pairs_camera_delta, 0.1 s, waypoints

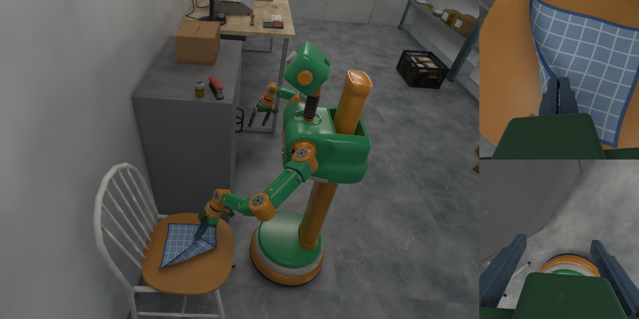R 95 -194 1640, -30 70 65, 86 -11 51, 80. L -171 313 1209, -47 77 43, -39 -62 69, 2. Camera 1592, 4 -74 -67

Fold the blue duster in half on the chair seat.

R: position x=+1 y=+0 z=+0 rotation rx=-0.1 ry=+0.0 rz=+0.0 | L: position x=-7 y=-27 z=+29 rotation rx=+0.2 ry=-0.4 rz=-0.3 grip=+2
